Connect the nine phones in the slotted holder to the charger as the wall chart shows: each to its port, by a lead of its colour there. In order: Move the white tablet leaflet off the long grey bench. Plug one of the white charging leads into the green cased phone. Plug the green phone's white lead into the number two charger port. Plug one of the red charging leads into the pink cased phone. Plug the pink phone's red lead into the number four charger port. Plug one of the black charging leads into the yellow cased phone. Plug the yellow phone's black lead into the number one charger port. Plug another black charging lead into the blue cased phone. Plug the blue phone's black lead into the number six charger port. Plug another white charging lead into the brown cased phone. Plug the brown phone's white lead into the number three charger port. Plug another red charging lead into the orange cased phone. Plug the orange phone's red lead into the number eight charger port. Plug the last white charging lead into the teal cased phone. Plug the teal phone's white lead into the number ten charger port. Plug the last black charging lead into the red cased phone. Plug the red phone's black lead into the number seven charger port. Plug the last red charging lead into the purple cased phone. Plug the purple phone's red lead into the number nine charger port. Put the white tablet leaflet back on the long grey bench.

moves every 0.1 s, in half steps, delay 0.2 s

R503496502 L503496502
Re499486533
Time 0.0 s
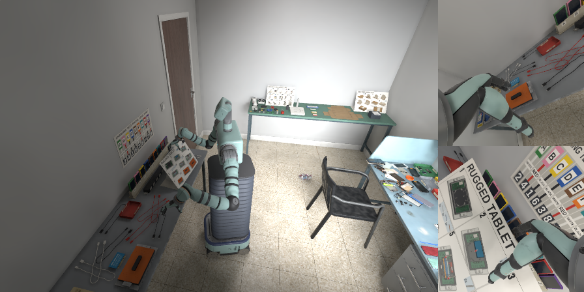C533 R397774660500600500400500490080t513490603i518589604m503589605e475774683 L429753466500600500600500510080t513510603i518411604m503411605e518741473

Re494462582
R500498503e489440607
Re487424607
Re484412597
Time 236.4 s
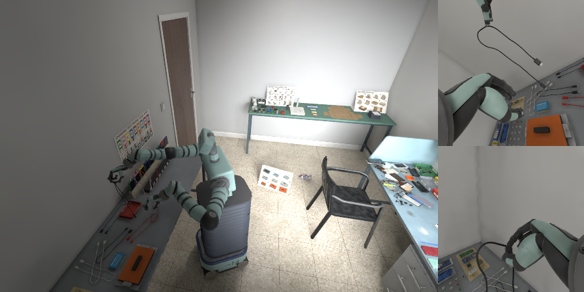C533 R353704476493570429404476485000t515532591i516543592m506537554e410717567 L398745468467594490590535527028t513481604i517441605m503440605e488721428

hold
hold
hold
hold
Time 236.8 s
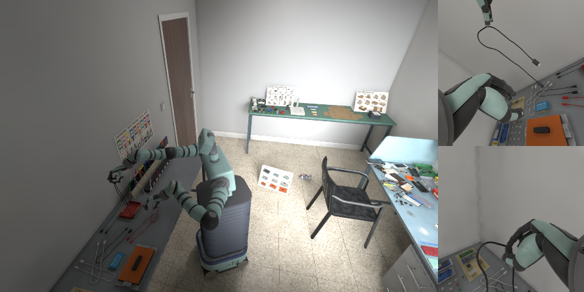C533 R352704476493570429404476485000t515532591i516543592m506537554e410717567 L398745468467594490590535527028t513481604i517441605m503440605e488721428

hold
hold
B500498498
B498488488
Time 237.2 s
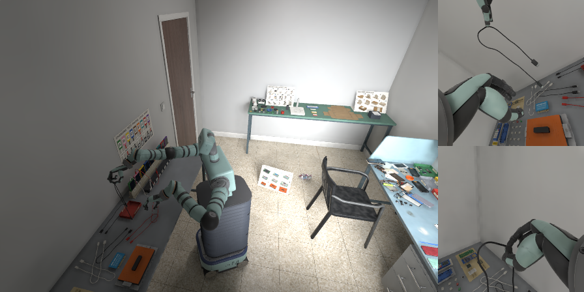C533 R353704476493570429404476485000t515532591i516543592m506537554e410717567 L398745468467594490590535527028t513481604i517441605m503440605e488721428

B494473473
B491460460
B489451451
B488447447
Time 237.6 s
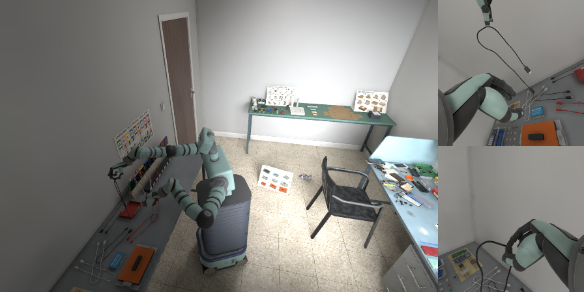C533 R346704496488571430403476493000t515532591i516543592m506537554e410717586 L391745485466594494592535520028t513481604i517441605m503440605e476721440

R511498506 B489449449
B491457457
B493469469
B496485484
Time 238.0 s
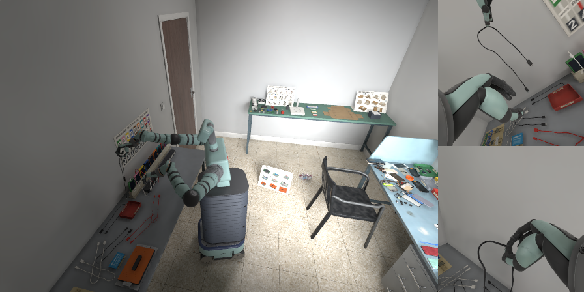C533 R337704547477569432403476508000t515532591i516543592m506537554e414717620 L380744529466594497594535506028t513481604i517441605m503440605e459721467

B499491490
B501482482
B502468469
B502456457
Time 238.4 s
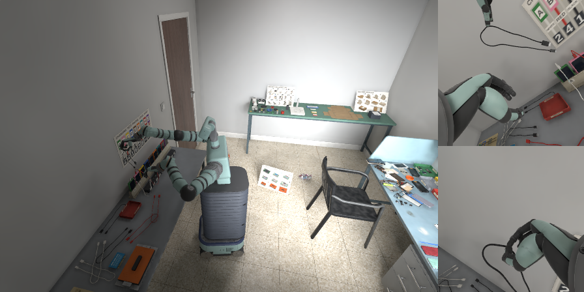C533 R336704557474571435404475512000t515532591i516543592m506537554e416717632 L378746537465594501594535502028t513481604i517441605m503440605e452721477

B502448450
B502446448
B501451452
B501461462
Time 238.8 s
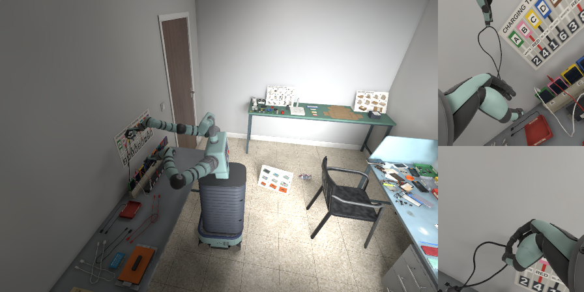C533 R330704610464570438407476527000t515532591i516543592m506537554e420718668 L369745584466594504593534487028t513481604i517441605m503440605e433721508

B501475475
hold
hold
hold
